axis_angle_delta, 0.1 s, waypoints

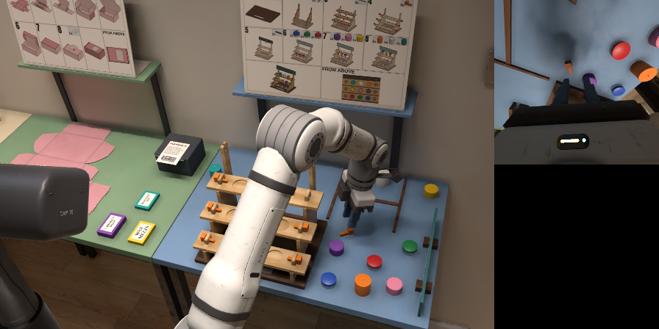R 487 -339 80, -2 17 -98, -99 -13 0, 27. Base. Camera -417 -141 1090, 75 4 -66, -4 -99 -11

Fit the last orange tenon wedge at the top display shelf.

position: 2.0 -1.5 -3.2; rotation: 0.54 0.10 0.83 8.5
base: 0.1 0.0 0.0
